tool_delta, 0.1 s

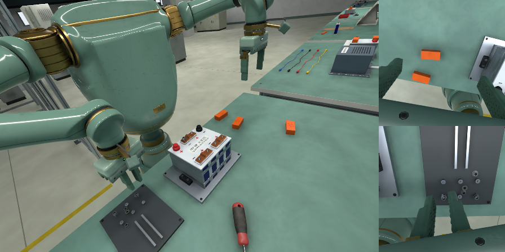R -216 374 302, 0 100 1, -51 1 -86, 20. L 199 220 620, 0 100 0, -67 0 -74, 110. Base. Camera 504, -9 57 82, 99 15 0

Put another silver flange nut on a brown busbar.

R495535518500500490500 L500500500500500500500
